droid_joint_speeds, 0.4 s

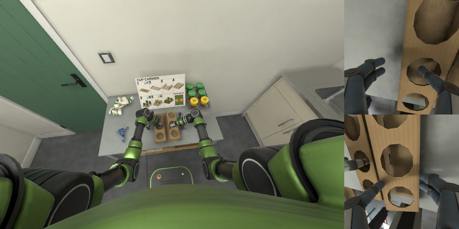R joints 0 2 82 62 -88 82, 468 -68 841, 1 38 -93, 5 -93 -38, 71, tips 0 -44 144, 12 43 145, -12 43 145. L joints -10 8 81 33 -82 100, 504 102 823, -1 12 -99, 4 -99 -12, 70, tips 0 44 144, 12 -43 145, -12 -42 145. Torso joints 727. Base. Head -6 60. Camera 100 -7 1716, 50 -5 -87, -10 -99 0

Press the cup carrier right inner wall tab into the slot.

[-0.06, 0.02, 0.02, -0.14, 0.03, 0.09, 0.56, 0.000, 0.002, 0.000, 0.000, 0.000, -0.002, 0.000, 0.000, 0.000, 0.00, 0.04, -0.21, 0.02, 0.14, -0.10, 0.45, 0.000, 0.000, 0.000, 0.000, 0.000, 0.000, 0.000, 0.000, 0.000, 0.000, 0.000, 0.000, 0.000, 0.00, 0.00]
